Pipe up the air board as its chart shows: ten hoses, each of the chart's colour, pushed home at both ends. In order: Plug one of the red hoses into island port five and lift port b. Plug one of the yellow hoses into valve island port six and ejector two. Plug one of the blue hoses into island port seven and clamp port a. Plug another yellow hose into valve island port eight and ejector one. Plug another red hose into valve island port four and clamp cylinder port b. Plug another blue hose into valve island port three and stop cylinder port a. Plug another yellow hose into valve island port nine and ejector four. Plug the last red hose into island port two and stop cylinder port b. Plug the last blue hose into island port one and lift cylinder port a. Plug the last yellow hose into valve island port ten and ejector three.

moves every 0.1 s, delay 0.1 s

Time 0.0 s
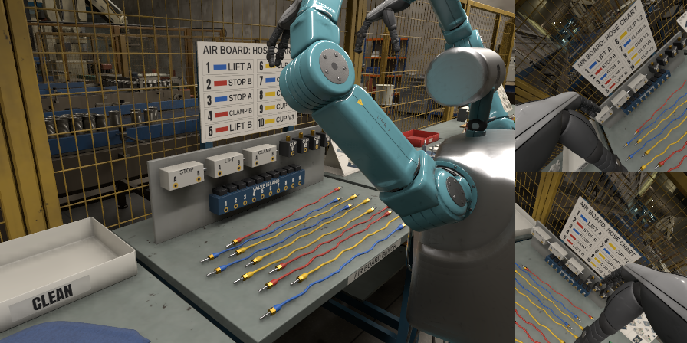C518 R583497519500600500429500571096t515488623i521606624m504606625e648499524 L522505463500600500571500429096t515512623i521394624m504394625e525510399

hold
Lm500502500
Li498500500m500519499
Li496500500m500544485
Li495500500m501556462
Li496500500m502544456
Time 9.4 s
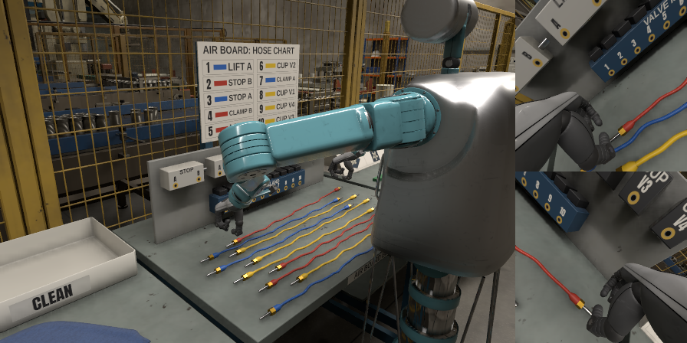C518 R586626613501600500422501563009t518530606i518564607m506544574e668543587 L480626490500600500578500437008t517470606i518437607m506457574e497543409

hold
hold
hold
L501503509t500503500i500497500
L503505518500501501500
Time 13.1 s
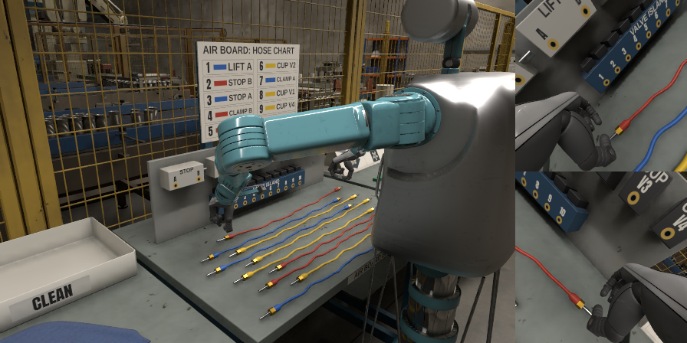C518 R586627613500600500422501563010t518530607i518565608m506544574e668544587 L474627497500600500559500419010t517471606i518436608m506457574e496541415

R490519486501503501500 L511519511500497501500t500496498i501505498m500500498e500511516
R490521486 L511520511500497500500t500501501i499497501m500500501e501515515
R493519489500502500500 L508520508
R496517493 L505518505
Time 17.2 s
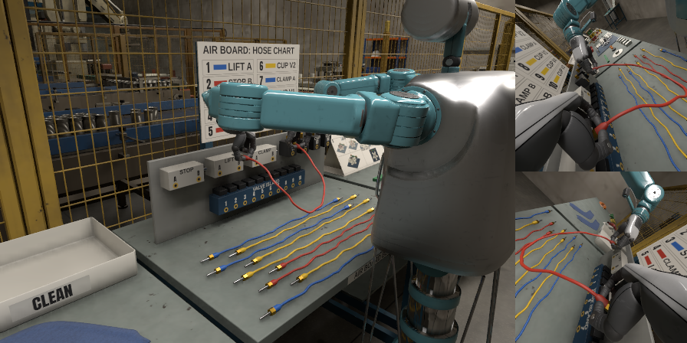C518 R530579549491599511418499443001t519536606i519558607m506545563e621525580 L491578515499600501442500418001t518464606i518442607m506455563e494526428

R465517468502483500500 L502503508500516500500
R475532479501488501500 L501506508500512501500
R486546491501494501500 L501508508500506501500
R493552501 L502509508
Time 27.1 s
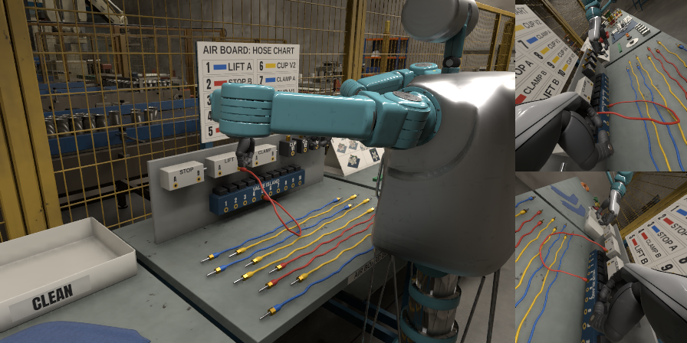C518 R557578565492599514403495478000t518535606i519557607m506543573e652520588 L491578498499600501478501402000t518465605i518442607m506457573e498524405

R546502530497519499500t500503499i500498499m500500499 L489501474499482500500t501494498i501506497m500500498e510504471
R546501531497519499500t499499502i499502502m500500502 L488500474499481500500t500500501i500501500m500500501e511504473
R547501531497519500500t500500501i500499500 L489501474500481500500t500498499i500502499m500501500
R546502531497519500500t500503499i500496499m500500499 L489502474500481500500t499502502i499498502m500500502
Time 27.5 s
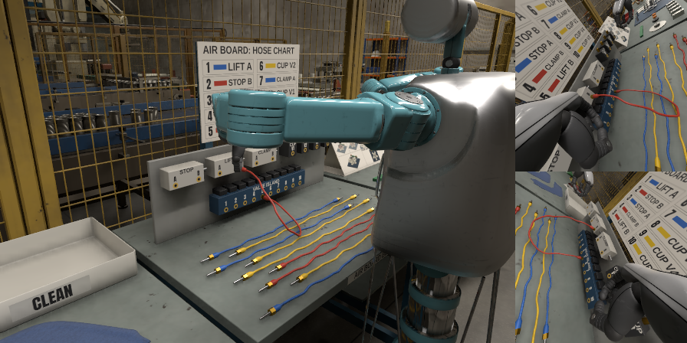C518 R574579576495599511400495502000t518536606i519556607m506543573e669523587 L487578488499600500502500400000t518462605i519445606m506457573e501525396

R544506529497519499500t501500500i500499500m500500501 L489505476500481500500t499500500i500501500
R540510526497519499500t500503499i500497499m500500499 L490510478499481500500t500497499i501504499m500499498
R534518522497518499500t500500501i500502501m500500501 L492518481499481499500t500499500i500501500m500499500
R527527518497518499500t500501500i500499500 L494527485500481499500t501496499i501503499m500500499
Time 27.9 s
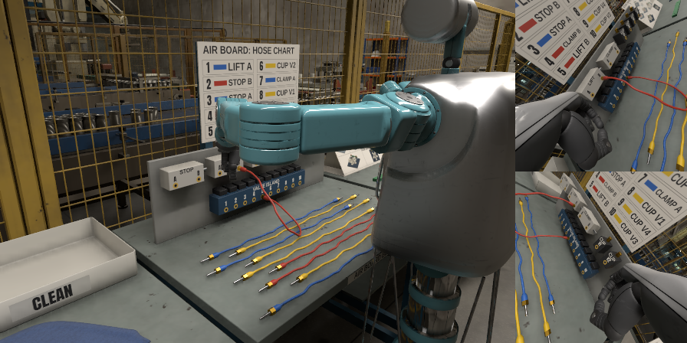C518 R594583589498600507406496533000t518538605i519554607m506543573e691529579 L482583477500600500533500406000t518461605i519446606m506456573e508530384

R519538513497519500500t500500501i500502501 L496538490500481500500t500501501i499498501m500500502
R511547508497519500500 L498547494500482500500
R505552503497518500500 L500552497500483500500i499498501
R500555499498516500500t499497500i499503500e479510511 L501554500500484500500t500503501i500497501
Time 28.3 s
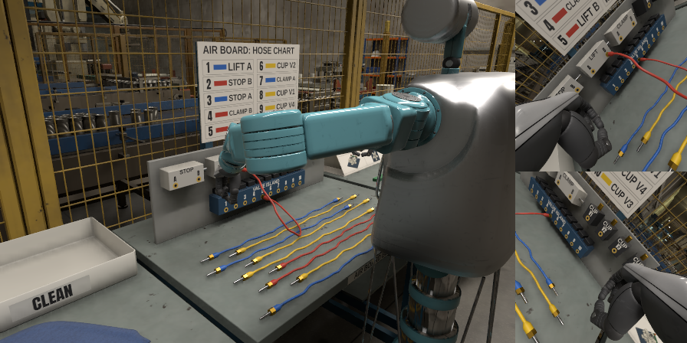C518 R600602593500600502418499557000t518538606i519556608m506543574e691534579 L482601474500600500557500418000t518462606i519444607m506456574e507533385

R498553497498514500500e475511512 L502553502500486500500
R497549497498511500500t500497500 L502549503500488501500t500503500i500497500
R497540496499507500500t500493500i499507500 L504540503500493501500t500508501i499493500e489509523
R496530496 L505530504i499493500
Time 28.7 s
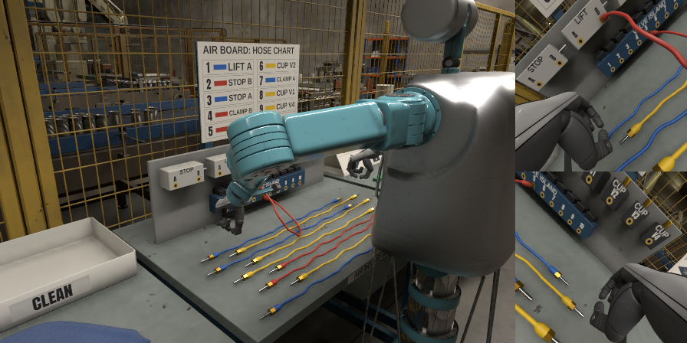C518 R599622591500600499428501570002t517534606i518559608m506543574e681540583 L483622475500600499569499428002t518466606i519441608m506456574e502537394

R497516497 L503516503501499500500
Lt500502500
hold
hold
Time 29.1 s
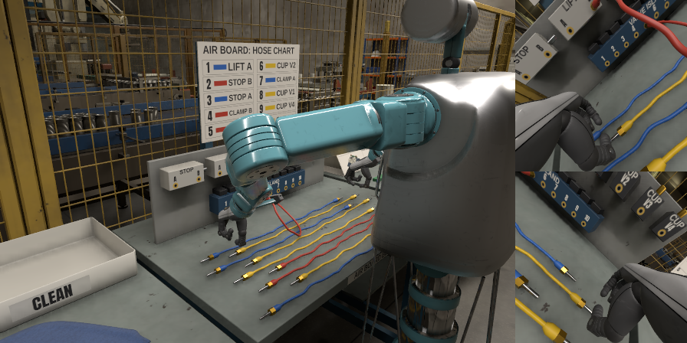C518 R598627591500600500429500570009t517530606i518565608m506543574e679542584 L484626475500600500570500429010t518471607i518435608m506456574e501538396

R500500500
hold
hold
L499500499
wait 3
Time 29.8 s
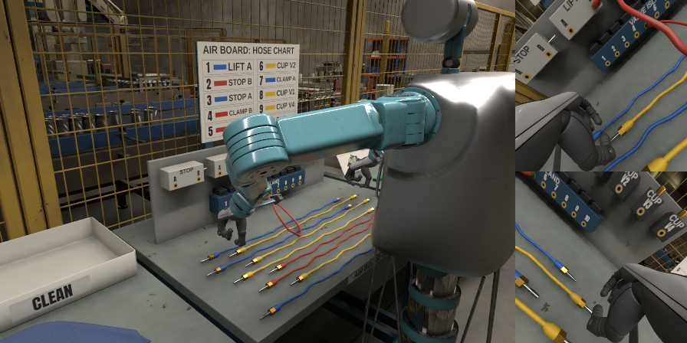C518 R598626591500600500429500570009t517530606i518565608m506543574e679542584 L483626475500600500570500429010t518471607i518435608m506456574e501538396

L505501502497500498500t499505501i499495500
L510501504495500496500t499502500i499498500
L513502505494500495500t499507501i499493500
L514502505494499494500t500502499i500498500
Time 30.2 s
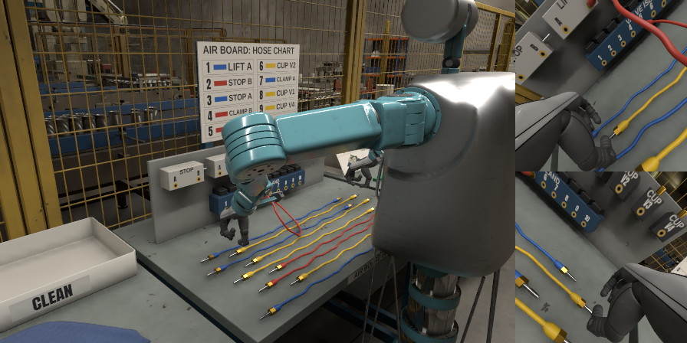C518 R598626591500600500429500570009t517530606i518565608m506543574e679542584 L486627476504600495570494429015t517474607i517432608m506456574e500538398

L514502505494499494500t499507500i499493499
L514503505495499495500t500502499i500499500
L512506505496500496500t498506500i499494500
L509509504497500496500t498510506i498490507
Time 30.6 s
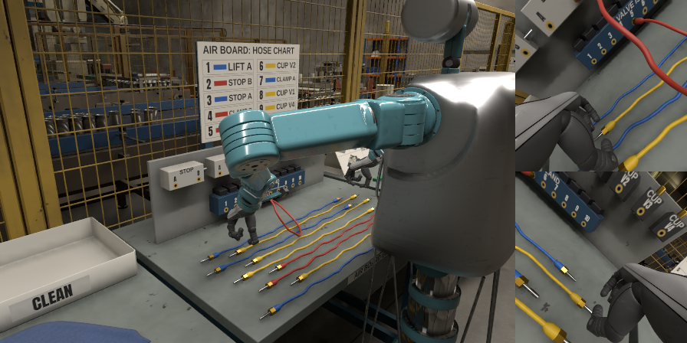C518 R598626591500600500429500570009t517530606i518565608m506543574e679542584 L492628478512599488570483431022t517479607i517427608m506456574e498537404

L506512503498500498500t498514512i499489511
L503512502
L501508502t499506507i500495506
L498503503500500500500t498501502
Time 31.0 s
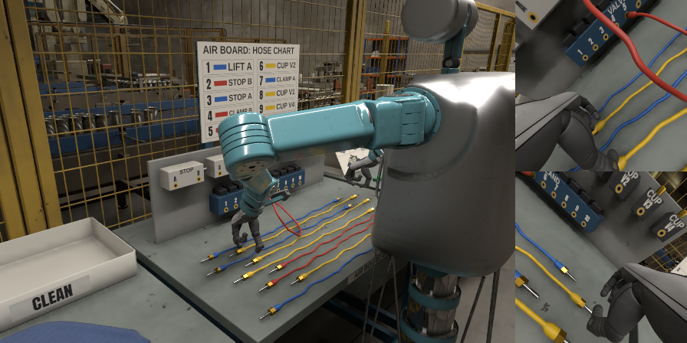C518 R598626591500600500429500570009t517530606i518565608m506543574e679542584 L494633479514598485569480431042t514493619i515415619m506456574e497540408

L494501507t500500501
L489501511t501500500e497497513
L487501513
L486501513i500497501
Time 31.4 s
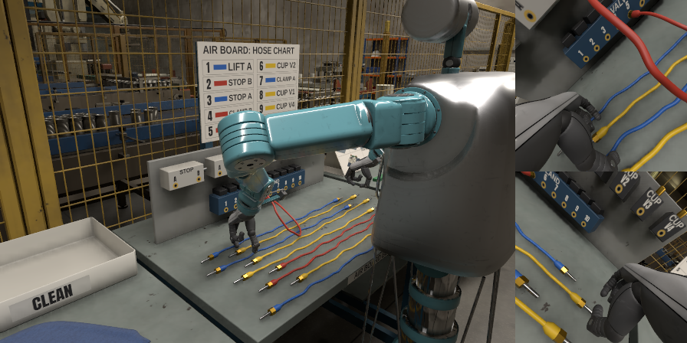C518 R598626591500600500429500570009t517530606i518565608m506543574e679541584 L491633483514598486569480431042t515493619i515415620m506456574e496539413

L487501513i500496500
L488499512
L493493504i500495500
L497485495t500498497i500501496
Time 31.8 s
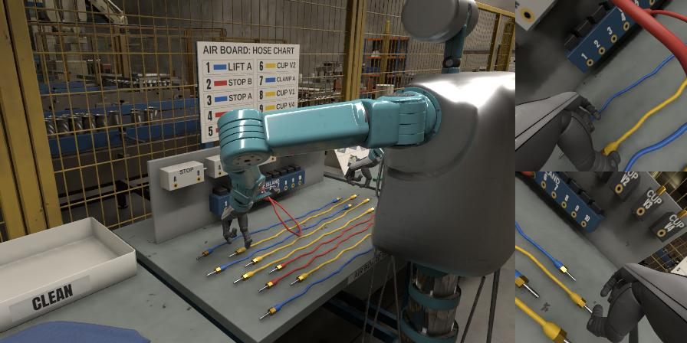C518 R598627591500600500429500570009t517530606i518565608m506543574e679542584 L486632487514598485569479431044t515493619i515412620m506456574e495538416

L499486487503500503500t500495492i500506493
L498492483506500506500t501492489i501509489
L497496482507500506500t501489490i501511491
L496497482506500506500t502489494i502511494
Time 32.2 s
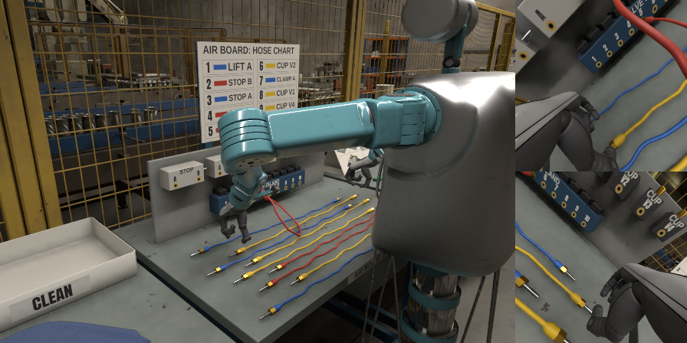C518 R598626591500600500429500570009t517530606i518565608m506543574e679542584 L485627482509599491570487430033t515487611i516420611m506456574e497537409

L497497483506500506500t501490497i501511498
L497497484506500506500t502489499
L498498490504500504500i500505500
Lt500497500i500501500
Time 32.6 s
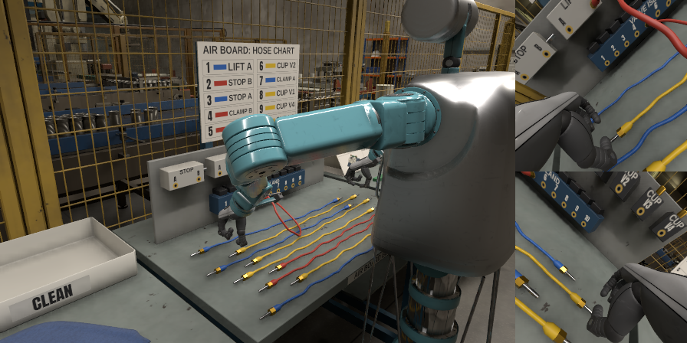C518 R598626591500600500429500570009t517530606i518565608m506543574e679542584 L484626475500600499571499429015t517474606i517432608m506456574e501539397

Lt499503499i501505498m500500499
Lt499505500i500502500m499500500
Lt500499500i500502500m499500500
Lm500500501
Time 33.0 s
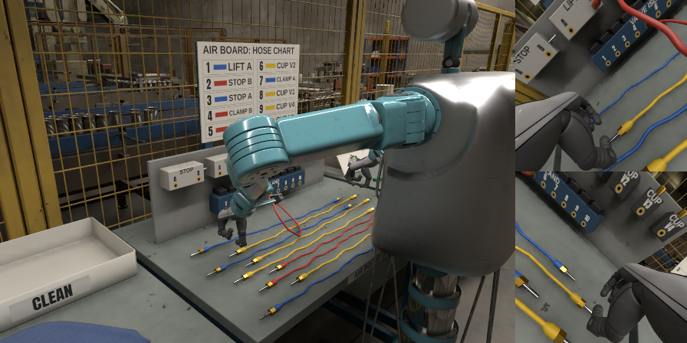C518 R598627591500600500429500570009t517530606i518565608m506543574e679542584 L484626475500600500571500429014t517475606i518435607m506456574e501539396

hold
L501500501t501498499i501504499m501500500
L505502506498500498500t500501499i500501499
L510505511496500496500t500502500i500499500
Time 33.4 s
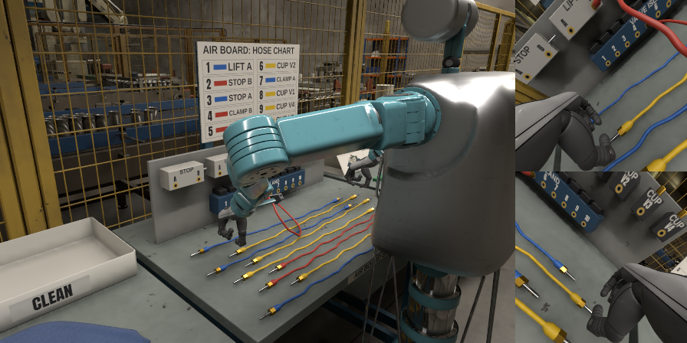C518 R598626591500600500429500570009t517530606i518565608m506543574e679542584 L484626476500600499571500429010t517471606i518436607m506457574e501539396

L512506515495500495500t499509501i498489501e491498524
L513506515496500495500t499504501i499495501
L510508511497499497500t499507501i499492501
L507511507498500498500t499509502i499491502
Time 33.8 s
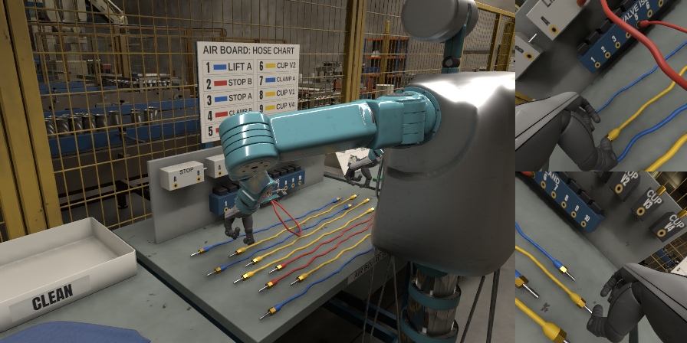C518 R598627591500600500429500570009t517530606i518565608m506543574e679541584 L490629482507599493571490430019t516477607i517429608m507457574e497539406

L504512504499500499500t497514510i498486510
L503511503t498512511i499489511
L501507502t499507509
L498503502t499502504i500497504
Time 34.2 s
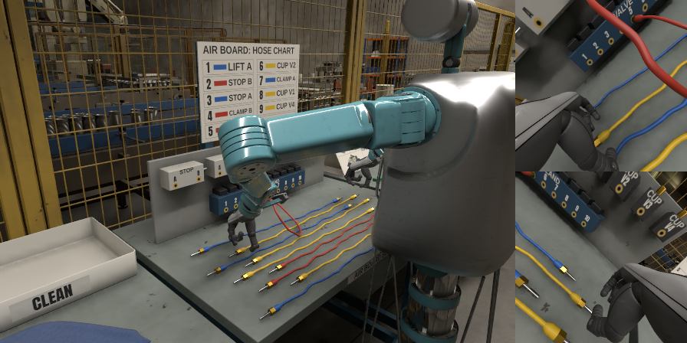C518 R598627591500600500429500570009t517530606i518565608m506543574e679541584 L491633483508599492571488430040t514491616i515415618m507457574e497541409

L494501505t501501501
L491501509t501501501i500497501
L488501512i500496501
L489500511t500501500i500496500
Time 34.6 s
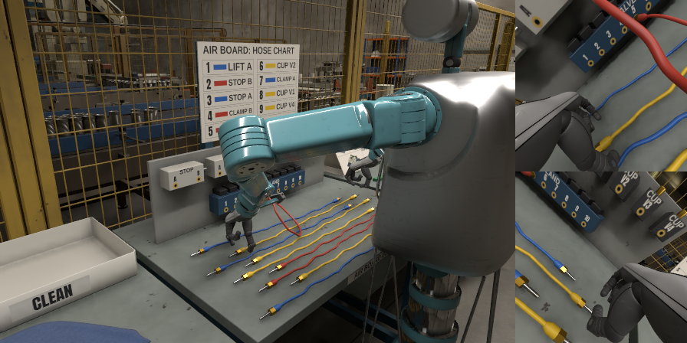C518 R598626590500600500429500570009t517530606i518565608m506543574e679541584 L488633486508599492571489430041t515492619i515416620m507457574e496541411

L494493503
L498485494t500498496i500500496e500488491
L498484483502500502500t501492488i501508487
L496489476504500505500t501488488i501512488
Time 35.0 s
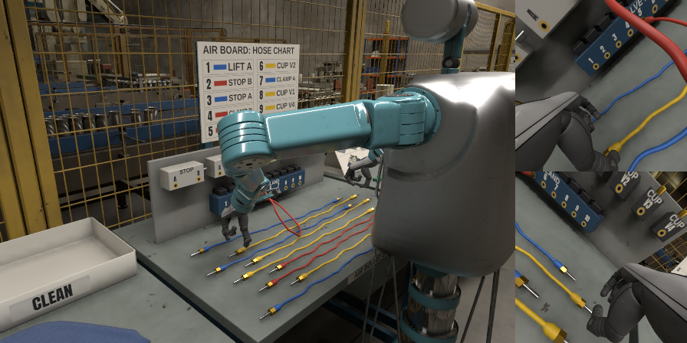C518 R598627591500600500429500570009t517530606i518565608m506543574e679542584 L486629486508599493571489430041t515491617i515414618m507457574e496539412

L495493474505500505500t501489491i501512492
L496494476505500505500t501491497i501511498
L498496485503500503500t501489499i501511500
L499499495t500499499i500502499
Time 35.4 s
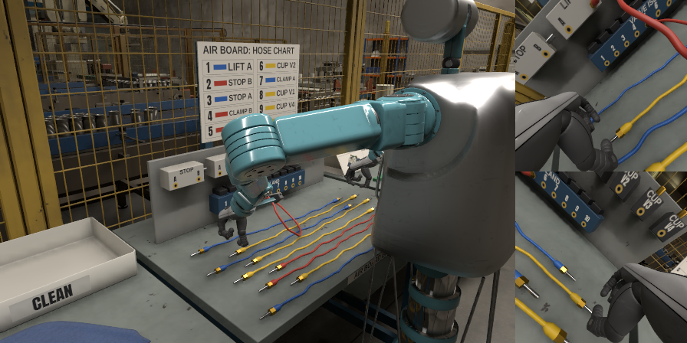C518 R598626590500600500429500570009t517530606i518565608m506543574e679542584 L484626476500600499571499430020t516478607i517429608m507457574e500538398

Lt501494498i501506497m500500497
Lt500503500i500503500m499500500
Lt500499501i500503501
Lt500499501m500500502
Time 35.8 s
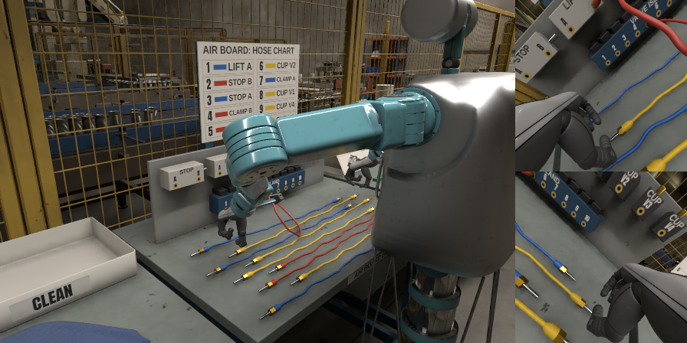C518 R598626591500600500429500570009t517530606i518565608m506543574e679542584 L484626475500600500571500430014t517475606i518435607m506457573e501538397

Lt501497500
Lt501497499i501504499
R497504497 L503504503t500498500i500501500
R492512493500501500500 L508512509501500500500t500497499i501504499m500500499
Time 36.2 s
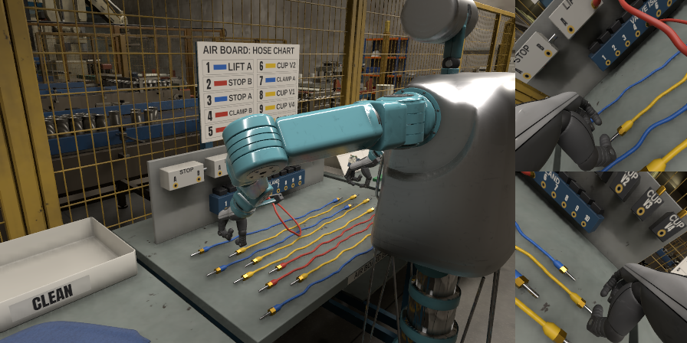C518 R598627590500600500429500570009t517530606i518565608m506543574e679542584 L484626475500600500571500430010t518472606i518437608m506457574e501538397

R489517490 L512518514t500499500i500498500m499500500
R488517490500501500500 L512520515
R491513491500501500500 L509517513500501500500
R496507495 L505514509
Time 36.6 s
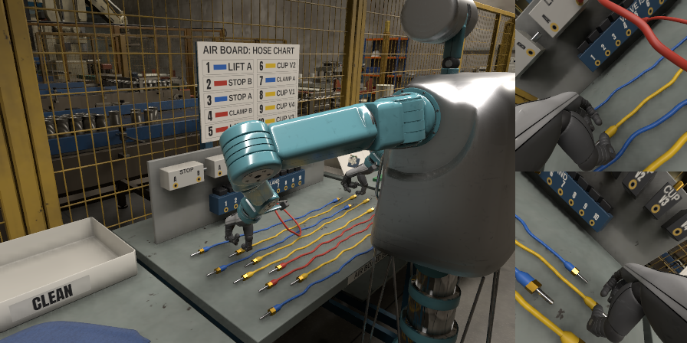C518 R593634586500600500430500571009t517530606i518565608m506543574e671547585 L489634482500600500571500429009t517470606i518435607m506457574e498544405

L500510506500502500500m501500500
L496505506500504500500
L494502506500505500500
L495501504500505500500
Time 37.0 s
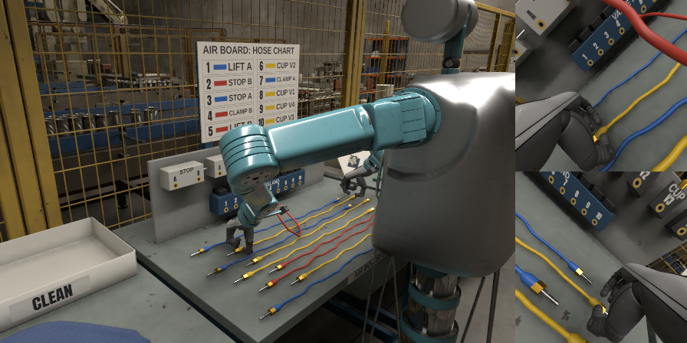C518 R593634586500600500430500571009t517530606i518565608m506543574e671547585 L488637484500600500568500427010t517471606i518435607m506457574e498545408

R500501500 L497501503500504500500
R500502500 L497501502500503500500e499497504
R499504499 L498502501500502500500e499497503
R499506499 L499501500
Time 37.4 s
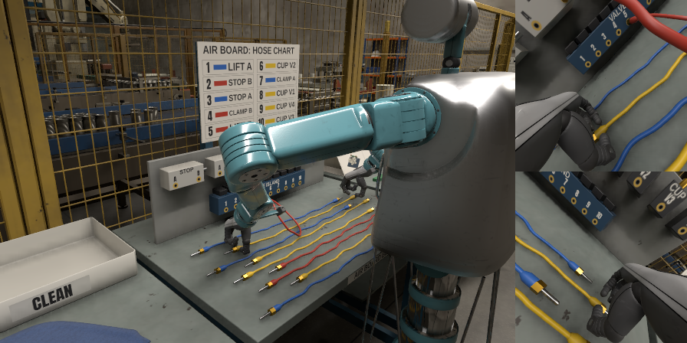C518 R593635586500600500430500571009t517530606i518565608m506543574e670547585 L486638485500600500564500423010t517471606i518435607m507457574e497544409

R499508499 L500502498
R499508500 L500501498
R500506500 L500501498
R500503500 Li499500501
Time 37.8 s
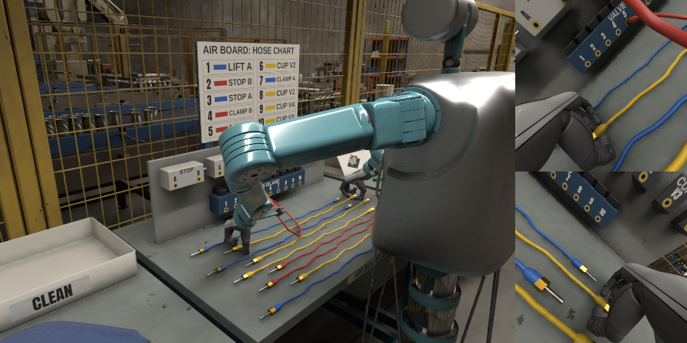C518 R593638585500600500430500571009t517530606i518564607m506543574e669549585 L486638485500600500564500423010t517471606i518435607m507457574e497544409

hold
hold
Rt500505500i500496500 Lt500495500i500505500
hold
hold
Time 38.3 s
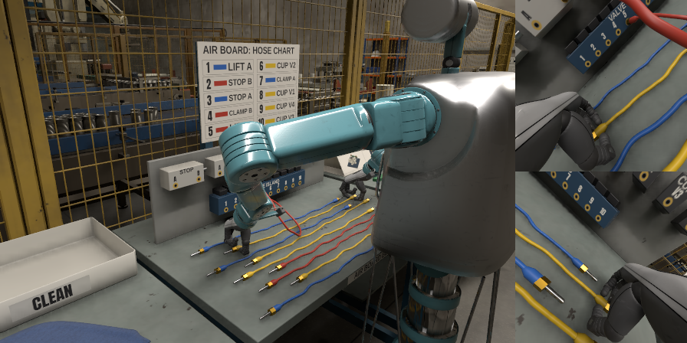C518 R593638585500600500430500571005t517532606i518562607m506543574e669550585 L486638485500600500564500423005t517468606i518438607m507457574e497544409

Rt500501500i500496501 Lt500500501i500500501
Rt500499500i500499500 L500501500500501500500t500501499i500501499m500500499
Rt500501499i500497499m500500497 Lt500499499i500503499m500500497
L500501500500500500500
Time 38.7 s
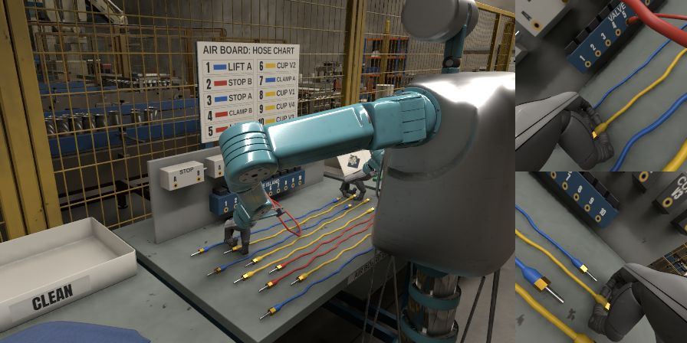C518 R593638585500600500430500571005t517532607i518561608m506543574e669549585 L486638485500600500563500422005t517468606i518439607m507457574e497544409

Rt501504498i501496499m500500497 Lt500497499m500500497
Rm500500497 Li501503500m500500497
Rm500500497 Lm500500497
Rm500500497 Lm500500497
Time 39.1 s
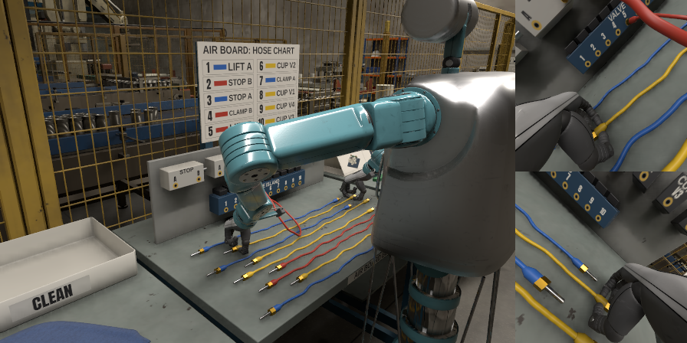C518 R593638585500600500430500571004t518533606i518560607m506543570e669550585 L486638485500600500563500423004t517467606i518440607m507457570e497544409

R500499499t500505498i500495498m500500497 L501500500t501495498i501505498m500500497
R499493499t501511495i502490495m500501498 L501494500t501489495i501510495
R498485499500498500500t502517491i503484491m500501498e502490502 L501485500500501500500t503483491i503516491m500499498
R495476495501494500500t502519490i503483490m500501498e504484503 L505476502499505501500t502481489i503517489m500499498
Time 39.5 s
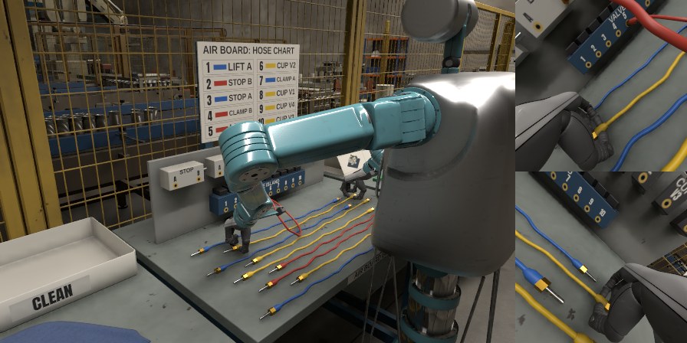C518 R593636585500600500430500571002t518534606i519559607m506544566e669549585 L486636484500600500563500423002t517466606i518441607m507457566e497544408

R492470490500489500500m500501497 L509470503498509501500t503481489i504516490m500499498e501486491
R488464486500484500500t503519489 L512464505497511501500m500499498e502485488
R487459484500482500500i502484490 L514459506497513501500m500499498e502482489
R485454483500483500500m500500499 L514453507497513500500e502481491
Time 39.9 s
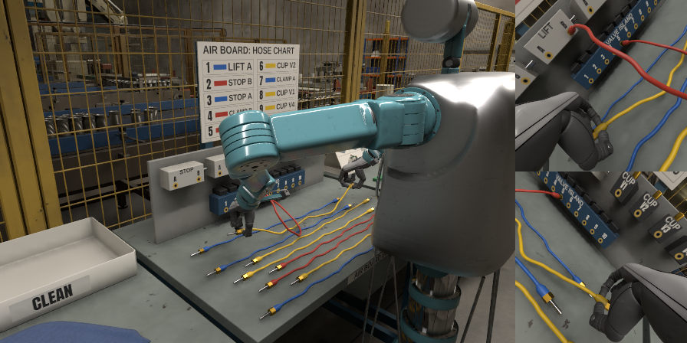C518 R589623581500600500418500557002t517535606i520558607m506545564e671542586 L490623486498600497553499415002t518465606i518442607m507455564e498538404

R485450484500484500500 L513450507497512500500e503484491
R485449486500485500500 L512449507497511500500e502482495
R484448487500485500500 L511449507497511501500
R484449487500485500500 L512449509497511501500
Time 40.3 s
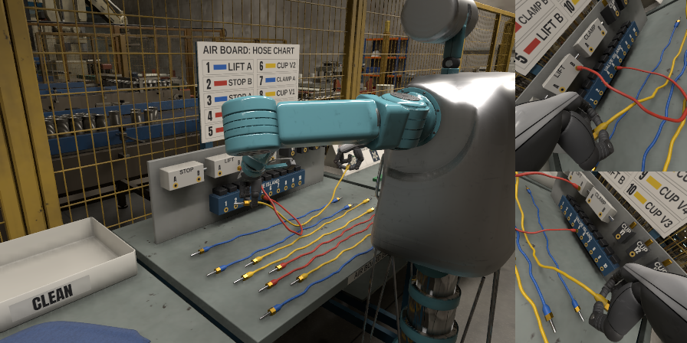C518 R583602574500600501407499537001t518535606i519558607m506545563e672532587 L496602489497600494537495407002t519465606i518442607m507455563e499530400

R484450488500484500500 L513449512497512500500
R485458491500483499500 L515457517496514500500
R484466496500482499500e489478499 L516466523496515501500
R485477501499481500500 L518478529496516501500
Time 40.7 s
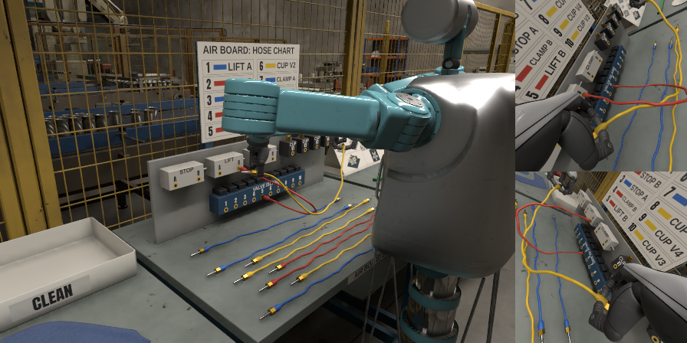C518 R576582569500600501401500513001t519535606i519558607m506545563e670522586 L501582494494599490519491402002t519465606i518442607m507455563e499522403

R486487506499481500500 L519488533496517501500
R488495509500481500500 L519495536496517501500
R488499511500481500500 L519500538496517501500e498490547
R488501512500481501500 L519502538496518501500e501492548
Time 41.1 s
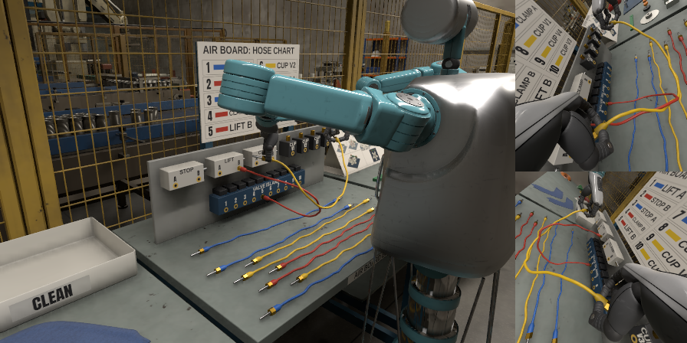C518 R570577572500600501401500486001t519535606i519558607m506545563e665518587 L509577509489598486494485401002t519465605i518442607m507455563e496516419

R488502512500481501500 L519502538496518501500e504495548
R489502511501481500500 L519502538496518501500
R488501511501481500500 L519501538496517501500
R488501511500481500500 L520502538496517501500
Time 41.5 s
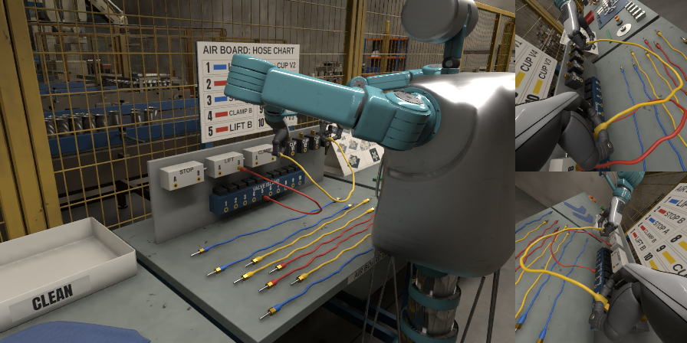C518 R565577577499600501409500459001t519535606i519558607m506545563e658521588 L516578525483597483469478408002t519465605i518442607m507455563e498514440

R489502512500481500500 L520503538497518501500
R488503513501481500500 L519509537497518501500e517510546
R488504512501482500500 L517517535497516501500e520513543
R490505509501488500500 L511533525498511501500e515520532
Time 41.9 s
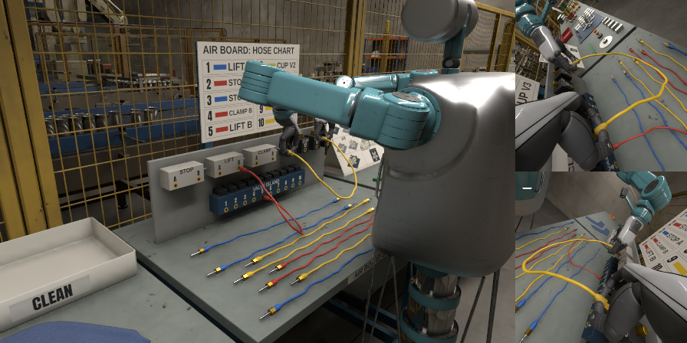C518 R560578582499600501424500435001t519535606i519558607m506545563e648525588 L524581541478596482447473420002t519465605i518442607m507455563e503517460

R493508506501494500500 L504546514499506501500
R495509504 L498551507
R496509503 L494548507
R498512503500500500500 L492546508
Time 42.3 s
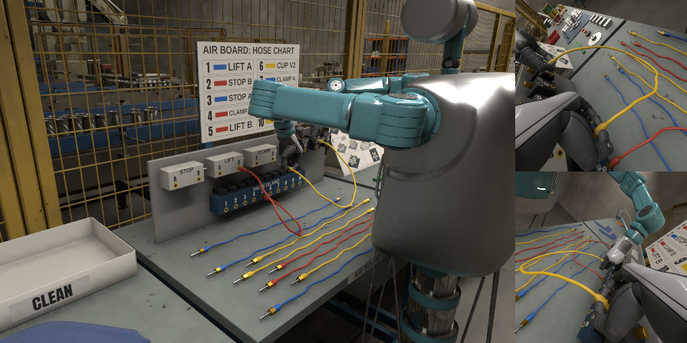C518 R557582585499600501430500429001t519535606i519558607m506545563e641528587 L525599547475595482441471425002t519465605i518442607m507455563e508528471

R498513503 L491543509e509526510
R498514502 L492540508e511523511
R499516501 L494537506
R499518501 L497533503
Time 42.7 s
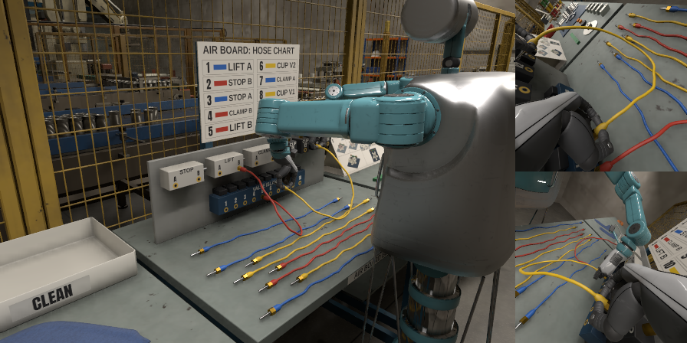C518 R556588586499600501430500429001t519535606i519558607m506545563e639532587 L522619551476595482441471425002t519465605i518442607m507455563e513542476

R499518500 L499526501
R500512500 L499515501
hold
hold
